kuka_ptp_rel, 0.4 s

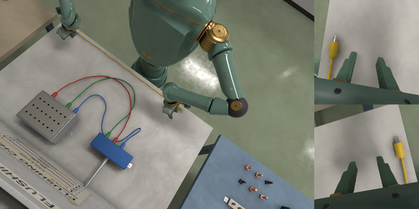R joints 92 78 -121 126 -156 101 -61, 313 -434 916, -1 -39 -92, -100 4 -1, 38. L joints 92 55 -122 132 -155 108 -43, 312 312 915, 2 40 -92, 100 -5 0, 38. Torso joints 382. Base. Camera 721 237 1921, -37 -3 -93, -56 80 20

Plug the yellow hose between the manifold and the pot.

R: PTP_REL {A1 0.12, A2 0.72, A3 -0.12, A4 0.95, A5 -0.61, A6 0.33, A7 0.23}
L: PTP_REL {A1 0.14, A2 0.33, A3 -0.28, A4 1.02, A5 -0.63, A6 0.39, A7 0.54}
SET_base({forward -15.2, left 0.0, turn_left 0.01})
